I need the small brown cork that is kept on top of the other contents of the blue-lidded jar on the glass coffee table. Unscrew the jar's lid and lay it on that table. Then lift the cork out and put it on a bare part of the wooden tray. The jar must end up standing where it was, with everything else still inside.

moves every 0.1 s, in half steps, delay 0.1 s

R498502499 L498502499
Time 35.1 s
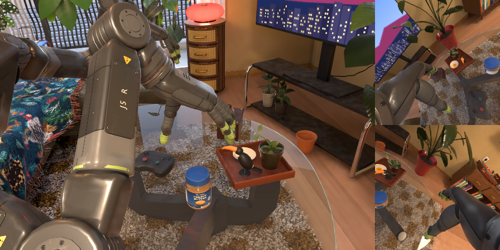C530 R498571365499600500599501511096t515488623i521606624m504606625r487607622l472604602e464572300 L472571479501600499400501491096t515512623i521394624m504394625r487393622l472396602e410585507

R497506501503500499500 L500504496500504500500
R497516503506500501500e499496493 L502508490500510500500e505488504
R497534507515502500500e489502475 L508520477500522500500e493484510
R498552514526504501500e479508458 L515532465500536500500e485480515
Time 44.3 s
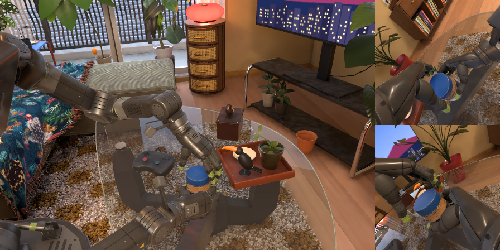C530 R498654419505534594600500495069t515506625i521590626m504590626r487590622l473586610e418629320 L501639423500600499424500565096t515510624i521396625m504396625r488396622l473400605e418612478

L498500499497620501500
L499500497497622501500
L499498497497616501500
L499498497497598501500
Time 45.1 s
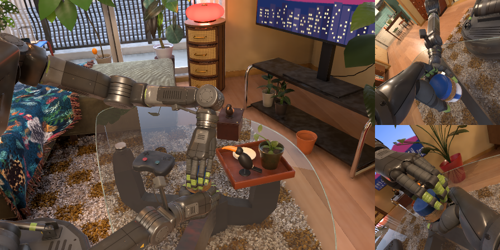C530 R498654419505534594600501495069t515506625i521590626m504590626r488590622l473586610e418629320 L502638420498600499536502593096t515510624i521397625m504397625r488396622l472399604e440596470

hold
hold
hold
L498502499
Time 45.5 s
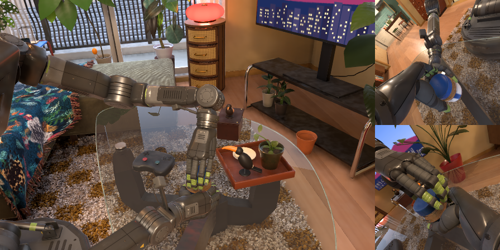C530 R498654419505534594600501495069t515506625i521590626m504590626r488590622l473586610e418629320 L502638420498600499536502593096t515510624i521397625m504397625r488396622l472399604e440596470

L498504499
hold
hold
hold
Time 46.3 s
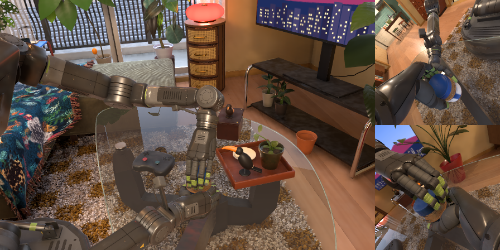C530 R498654419505534594600501495069t515506625i521590626m504590626r488590622l473586610e418629320 L502639420498600499536502593080t515500625i521406625m504404625r488403622l473407608e440596470

L499502497500476500500t500490500i500512500m500512500r500511500l500505501
L498502499500452500500t500498500i500501500m501500500r500506500l499499499
L499502502501424498500t501479499i499509500m500502500
L499502502503406499500t503461494i499518499m500507499
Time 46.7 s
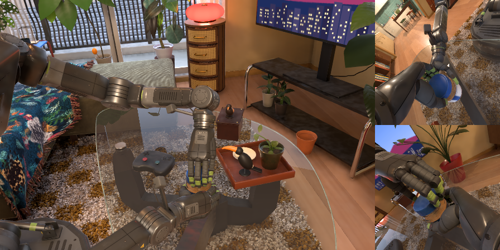C530 R498654419505534594600501495069t515506625i521590626m504590626r488590622l473586610e418629320 L502639420498600499516502599069t514495625i522411625m504411625r488414622l473417611e437598472

L499500502500394500500t505453489i498525498m500513499
L500500500500392500500t504456489i498526498m500514498
L500502500500394500500t504455487i498530496m500517497r500504500l499500499
L501502498500394500500l499500499
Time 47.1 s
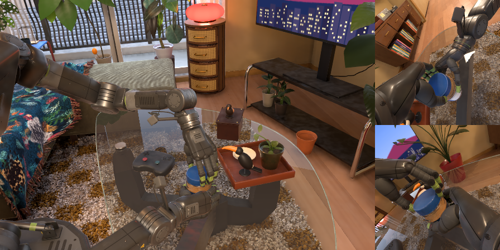C530 R498654419504534594600501495069t515507625i520590626m504590626r488590622l473586610e418629320 L501639422499600498448501586065t515490625i522410625m504410625r488414622l473416611e424605481

L501502498501392498500r500503500l499499498
L500502500501392498500r500506499
L502502501501390498500t503456488l500498498
L502502501500390500500t503459490i498528497m501515498
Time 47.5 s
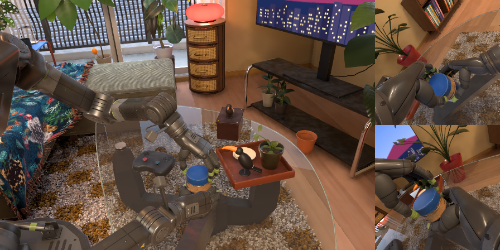C530 R498654419504534594600501495069t515507625i521590626m504590626r488590622l473586610e418629320 L499639423501600498405501531065t516490625i522411625m504411625r487418622l472417609e418613478

L502502501502392501500t502461491i498526497m501514498r500502500
L501502503503396499500t502463492i498524498m500513499r500501500
L501502503503408499500t501465493i499523498
L501502503503428499500t501466493m500512499r501501500
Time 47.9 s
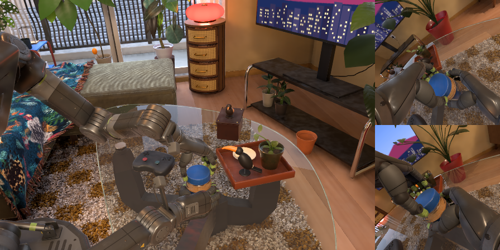C530 R498654419504534594600501495069t515506625i521590626m504590626r488590622l473586610e418629320 L497639422502600498408501461065t516491625i522411625m504411625r487418621l473416609e419620460

L501496503502458501500i499522498
L499490502502484501500
L499490502t500461491i498524497m501513498r500502500
Lt500460490i498525497
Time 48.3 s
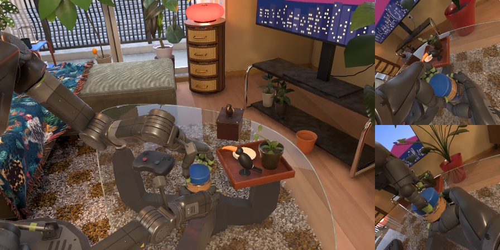C530 R498654419505534594600501495069t515506625i521590626m504590626r488590622l473586610e418629321 L497638421502600499421501438065t517491625i522411625m504411625r488418621l473416609e422620451

hold
L499500502t500460491r500501500
hold
L499496502t499461492i499524498
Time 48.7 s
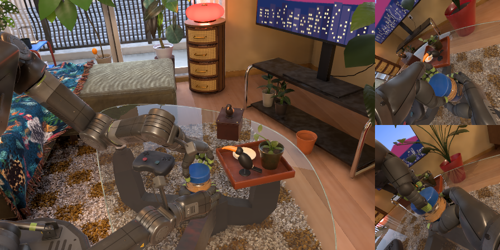C530 R498654419505534594600500495069t515506625i521590626m504590626r488590622l473586610e418629321 L497637422502600500421501438065t517491625i522412625m504411625r487418622l473416609e422620451

L499488502
L498474505t499463492m501512498
L495460515500504500500e518482519
L486460542501512498500
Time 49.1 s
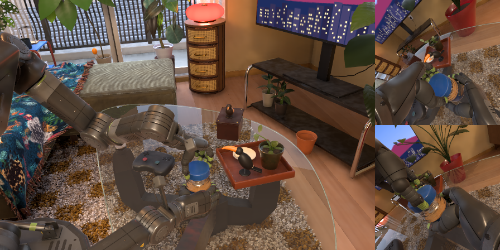C530 R498654419505534594600501495069t515506625i521590626m504590626r488590622l473586610e417629321 L496634422502600500421501438065t515491624i522412625m504411625r487418622l473416609e423620451

L475472572500524500500t502461492r501503500
L468500593500532500500
L469526594500532500500
R500502500 L476558575500526500500
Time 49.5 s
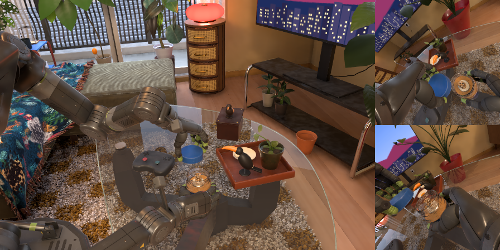C530 R498654419505534594600501495069t515506625i521590626m504590626r488590622l473586610e418629320 L492630437502600500413502452065t514491624i522412625m504411625r488418622l473416609e418619464

L484584546500518500500t504461491m500514498e442504551
L492602523500512500500e454508530
L494610513500510500500
L498598510500510500500
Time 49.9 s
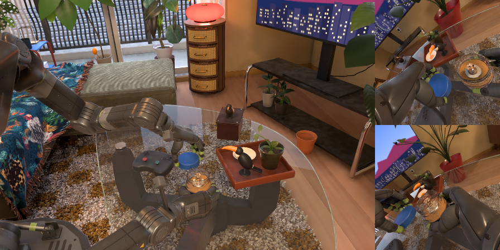C530 R498654419505534594600501495069t515506625i521590626m504590626r488590622l473586610e418629320 L490647446502600499407501463065t515491624i522412625m504411625r488418622l473416609e405621475

R501502498 L499570506
L501546503
Ri500471497m501485498r499493500 L498536499
L498528499
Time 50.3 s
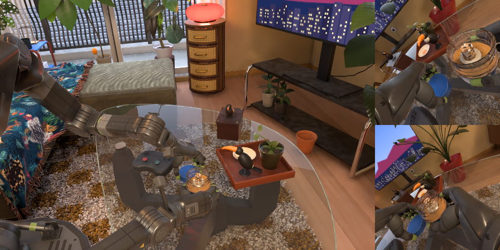C530 R498654419505534594600501495069t515506625i521590626m504590626r488590622l473586610e418629320 L490660448501600499406501466065t515491624i522412625m504411625r488418622l473416609e400623475

L498520499
L501512498
hold
hold
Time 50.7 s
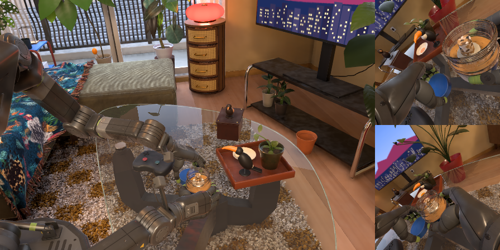C530 R498654419505534594600501495069t515506625i521590626m504590626r487590622l473586610e418629320 L490663447502600499406502466065t515491624i522412625m504411625r488418622l473416609e399623475

L498504499
hold
Lt502470495i498518499m501510499r500502500
L498504499500498500500t501490500i499506500m500503500r500501500
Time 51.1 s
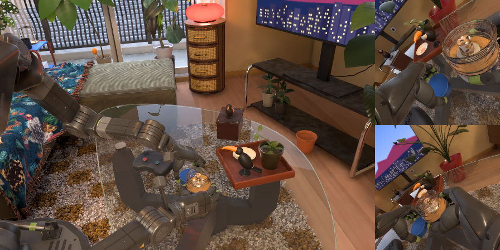C530 R498654419505534594600501495069t515506625i521590626m504590626r487590622l473586610e418629320 L490663447502600499406502466065t515491624i522412625m504411625r488418622l473416609e399623475

L499504497500496500500t500501500i500499500m500499500r500499500
L499502497t500501500i500499500m500499500r500498500l500498500
L498498499t500501500i500498500m500498500r500497500l500497500
L500486500t500501500i500498500m500498500r500497500l500498500
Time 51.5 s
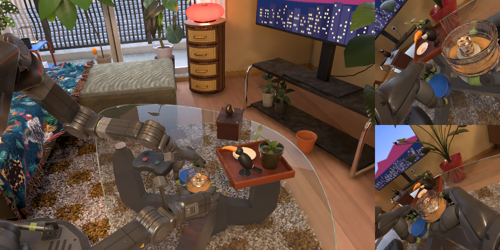C530 R498654419504534594600501495069t515506625i521590626m504590626r487590622l473586610e418629320 L490663447502600499407502464069t515494624i522410625m504409625r487417622l473414609e399624474

L502470501500504500500t500505499i500495500m500494500r500493500l500494499
L504440502500510500500t500511499i500490500m500490500r500488500l500490497
L503414503500516500500t500514499i499488499m500487500r500487500l500488496e527470534
L501390503500528500500t500509500i499493500m500492500r500489500l500492496e533460545
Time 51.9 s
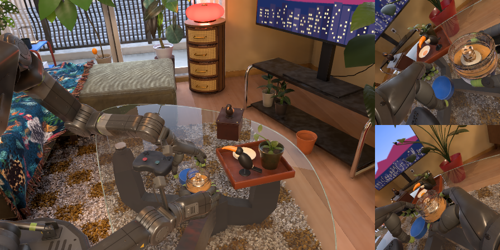C530 R498654419504534594600501495069t515506625i521590626m504590626r487590622l473586610e418629320 L490655448502600499405502468086t515502624i522401625m503401625r487406622l472405607e400623476

L497382497500540500500i499499500m501498500e537454549
L502398475500552500500i500503501m501503500e545456537
L510422452500556500500
L515458446500548500500m500502500
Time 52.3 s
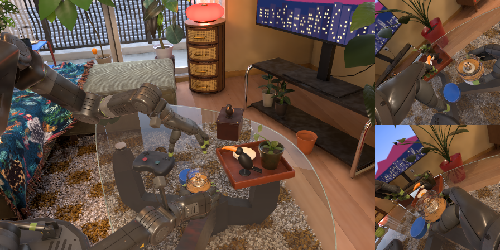C530 R498654419505534594600501495069t515506625i521590626m504590626r487590622l473586610e418629320 L491634445502600499400502496095t515508624i521398625m504398625r487398622l473403606e406615484

L514484454500534500500
L508502473499518502500
hold
hold
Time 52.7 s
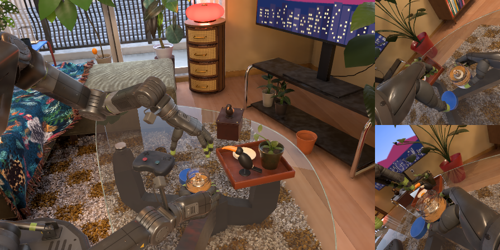C530 R498654419505534594600501495069t515506625i521590626m504590626r487590622l473586610e418629320 L494630438501600499401501517094t515508624i521399626m504399625r487398622l473403606e412612483

hold
hold
Li499499500m500507500r500502500
Lt500501500i497498499m500525494r500520499l499503501
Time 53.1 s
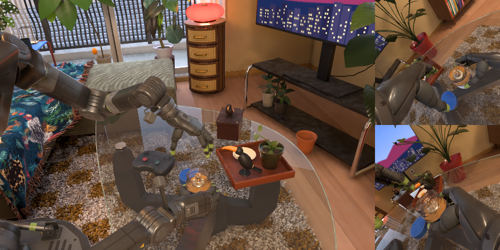C530 R498654419505534594600501495069t515506625i521590626m504590626r487590622l473586610e418629320 L494630438501600498401501517094t515508624i521399626m504399625r487398622l473403606e412612483

Lt500503500i495497499m501547475r501550483l503533502
Lt500504499i495497498m502548455r502556458l506556481
Lm501529461r502536451l506549456
Rt504548488m500485498r501493500 Lt501501500m501509479r501513467l502522456
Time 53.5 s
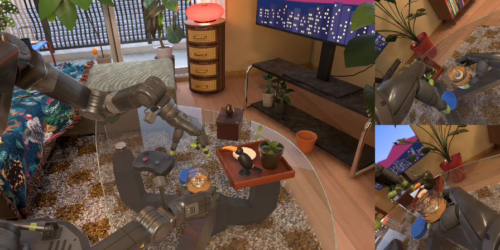C530 R498654419505534594600501495069t515506625i521590626m504590626r487590622l473586610e418629320 L494630438501600498401501517071t515511623i516398625m505452590r489456592l478451599e412612483

Lm501502493r501502488l500502473
Lm500501495r501500498l500499491
L499502497501502498500t500497501i500502501r501499495l501500496
L501502487503508497500t500492501i500508500r500499495
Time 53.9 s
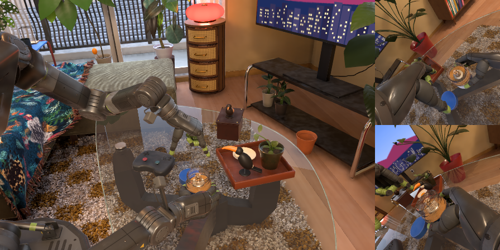C530 R498654419505534594600501495069t515506625i521590626m504590626r488590622l473586610e418629320 L494631438501600498401501517069t515512623i515399625m506457576r490460571l478461561e412612483

L504502476508518497500t500489501i500511500
L511500455513536495500t500488500i500510499
L515502437518550495500t500489500i500510500
L517506433518558493500t500488500i500512500
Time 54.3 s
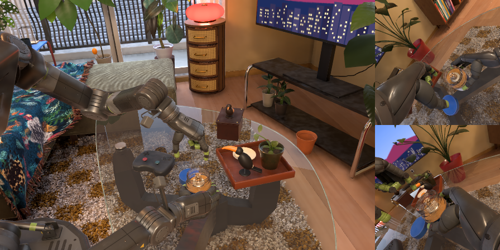C530 R498654419505534594600501495069t515506625i521590626m504590626r488590622l473586610e418629320 L496630432504600504406502533050t515499624i515411625m506457575r490460566l479461560e414612482

L515512441518554493500t500487500i500513500
L510520463511538494500t500488500i500512500
L504526480503522497500t500489500i500512500
L501526494500510500500t500491500i500505500
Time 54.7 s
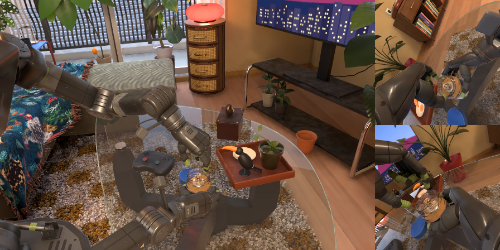C530 R498654419504534594600501495069t515506625i521590626m504590626r488590622l473586610e418629320 L500633423510599513421501561027t515484624i515427626m506457575r490460566l479461560e421610479

L498518499t500491500i500505500
L497510501t500498499i500506499
Lt501485496i502521494m500500498r500500497l500499498
Lt500497500i500501500m500499500r500500499l500499500
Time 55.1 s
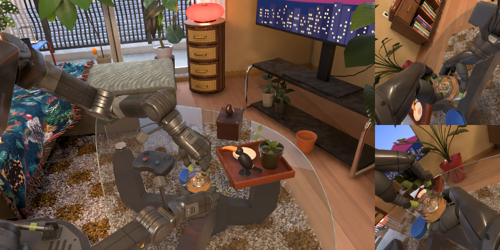C530 R498654419505534594600501495069t515506625i521590626m504590626r488590622l473586610e418629320 L500636422510599512423500563015t515476624i516435625m506457574r490460566l479461560e420610479

Lt500490498i501507498m500500499r500500499l500500499
Lt502481494i503514494m500500497r500500498l500500498
L500502500t499505501i499492501m500500501r500500501l500500501
hold
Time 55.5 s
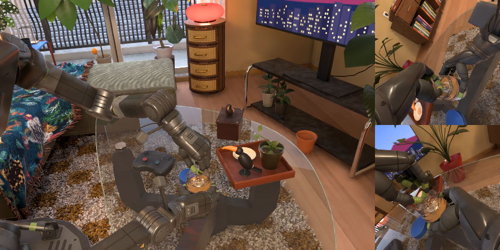C530 R498654419505534594600501495069t515506625i521590626m504590626r488590622l473586610e418629320 L500636422511599512422501563000t516460621i518449621m506457572r490460564l479461558e420610479

Lm500500502l500500502
L501502498i499494501
hold
hold
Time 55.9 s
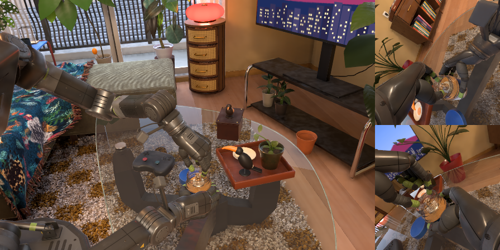C530 R498654419505534594600501495069t515506625i521590626m504590626r488590622l473586610e418629320 L500636422510599512422501563014t515474624i515433625m506456574r490460566l478461560e420610479

hold
hold
L499504497t500498500i499501500
L499510497t501496500i500503500
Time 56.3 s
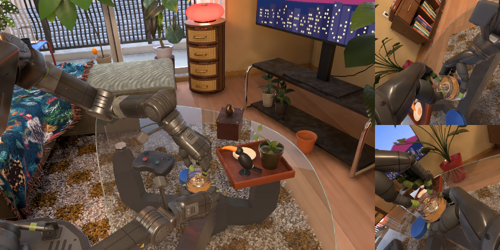C530 R498654419505534594600501495069t515506625i521590626m504590626r488590622l473586610e418629320 L500636422510599512422501563015t515474624i515432625m506457574r490460566l478461560e420610479

L499518497t501486497i501512497m500500498r500500498l501500498
L500522500t500498500i500502500m500499500r500501500l501500500
L500516500t500503501i500498501m500500501r500500501
Lt500507502i499495502r500500501
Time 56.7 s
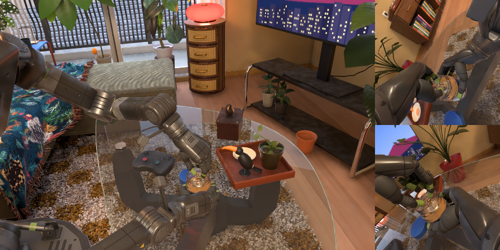C530 R498654419505534594600501495069t515506625i521590626m504590626r488590622l473586610e418629320 L501639422511599512422501563006t515468623i515437624m506456573r490460565l479461559e419611479

Lt500504501
Li499497500
Lt500502500
L500504500t500494500i500504500
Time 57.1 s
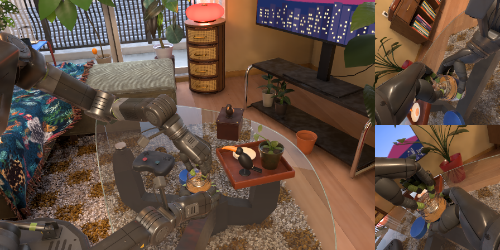C530 R498654419505534594600501495069t515506625i521590626m504590626r488590622l473586610e418629320 L501639422511599512422501563010t515471624i515436625m506457574r490460566l479461559e419611478

L500508500t500495500i500503500
Lt500495500i500504500
Lt500497499
L498500499t501492497i501507498m500500498r500500498l500500499
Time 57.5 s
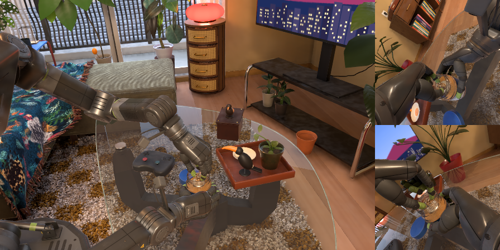C530 R498654418505534594600501495069t515506625i521590626m504590626r488590622l473586610e418629320 L501640422511599512422501563006t515468625i515438625m506457575r490460566l479461559e419611478

L498496499t501487496i502512496m500500497r500500497l500500497
L500484500t501486495i502513495m500500497r500500497
L500466500i502513496m500500497r500500497l501500497
L500452500m500500497r500500497
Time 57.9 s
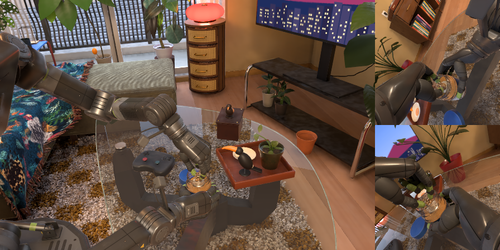C530 R498654419505534594600501495069t515506625i521590626m504590626r488590622l473586610e418629320 L500638422510599512422501563003t515466624i516440625m506456572r490460563l479461557e419611479

L500444500m500500497r500500497l501500498
L501454498t502487496m500500497r500500497l500500498
L501474498
L499494497500502500500m500500497r500499497l500500498
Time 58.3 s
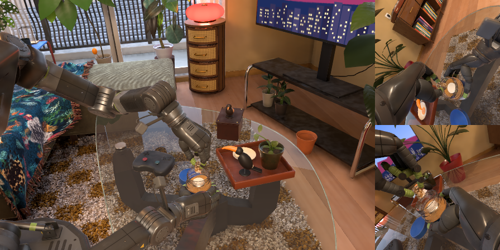C530 R498654419505534594600501495069t515506625i521590626m504590626r488590622l473586610e418629320 L501628422511599512422501563004t515467624i515439625m506456568r490460560l479460554e422608479

L500500500
Li502514495m500500497l500499498
Rt503537494i499478499m500489499r500494500
Rt501513500i500493500m500496500r500498500 L505498509500502500500m500499498r499499499
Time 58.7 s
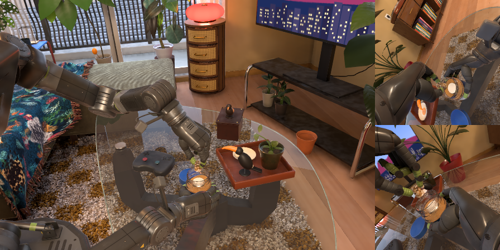C530 R498654419505534594600501495069t515506625i521590626m504590626r488590622l473586610e418629320 L501628422511599512423501564004t515467624i515439625m506456565r491459557l479460552e422608479

Rt500499500i500501500m500501500r500501500 L512496523500504500500
Rt500499500r500502500l500502500 L525490546500510500500m500499499r499499499l500499499
R498500499t500499500i500502500m500502500r500502500l501500500 L535486568500516500500
R498498490t500499500i500502500m500502500r500503500l501501500 L548486589500520500500
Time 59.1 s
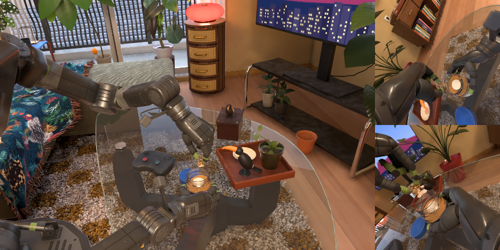C530 R498654419505534594600501495073t515503624i521592626m504592626r488591622l473587610e418629320 L504627428511599511426501567005t515467624i515439625m507455563r490458556l478459551e423606482

R499494478t500495499i500506500m500506500r500505500l500505499 L553490602500522500500r500498499
R499486458t500489499i500511499m500511500r500510500l499509497 L559496609500522500500
R499478443t500486499i500511499m500512500r500510500l499512495 L561500610498522499500
R497472433t500488499r500508500l499511495 L561504610499522497500
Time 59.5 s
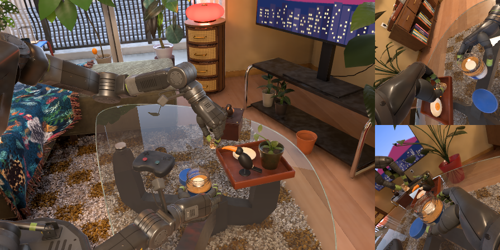C530 R497651413505534594600501495091t515496624i521602625m504601626r488600622l473593608e417629316 L516625448512599509437500577005t515467624i515439625m507455563r490457555l478458551e424599488

R498466431t500495499r500505500l499509495 L558510602501522498500
R497456433 L551528593501520498500
R496450439 L541550575501516498500
R497448448e507474440 L523576547
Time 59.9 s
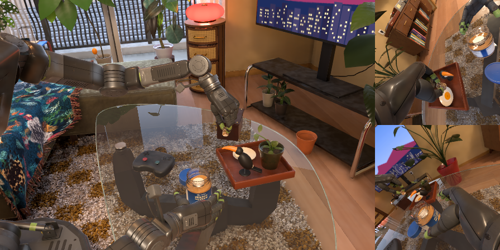C530 R497644400505534594600501495096t515488623i521606624m504606626r487606622l472604602e416626303 L527628467514599507448502585005t515467624i515439625m507455563r490457555l478458551e431592487

R497448453 L510588522503504499500
R497458463 L500590504
R495472476 L497578501
R499488488 L497556501
